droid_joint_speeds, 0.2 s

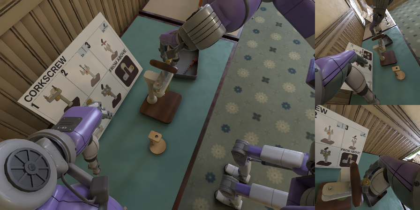R joints 147 21 -95 100 -104 101 -74, 552 -41 236, 0 0 -100, 85 -52 0, 18, tips 16 30 124, 23 63 125, 7 63 125, -10 43 56. L joints 126 52 -47 74 103 -103 -33, 545 290 328, 0 0 -100, -46 89 0, 96, tips 15 12 123, 24 -105 124, 6 -106 125, -10 -40 66. Torso joints 305. Camera 375 329 702, 25 -40 -88, -88 -48 -3

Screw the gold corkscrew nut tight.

[0.00, 0.00, 0.00, 0.00, 0.00, 0.00, 0.00, 0.97, -0.004, -0.040, 0.022, 0.002, 0.023, 0.008, 0.002, 0.022, 0.012, 0.000, 0.000, 0.000, 0.00, 0.00, 0.00, 0.00, 0.00, 0.00, 0.00, 0.00, 0.000, 0.000, 0.000, 0.000, 0.000, 0.000, 0.000, 0.000, 0.000, 0.000, 0.000, 0.000, 0.000]
